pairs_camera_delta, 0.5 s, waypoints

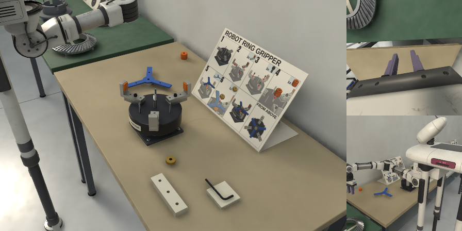R -261 -474 1651, 0 79 61, 76 -40 52, 33. Base. Camera 796, 1 -80 -61

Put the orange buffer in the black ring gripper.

position x=+177 y=+72 z=-7 rotation rx=+0.0 ry=+1.2 rz=+0.9 grip=+21 | base forward=+0 left=+0 turn_left=+0.0
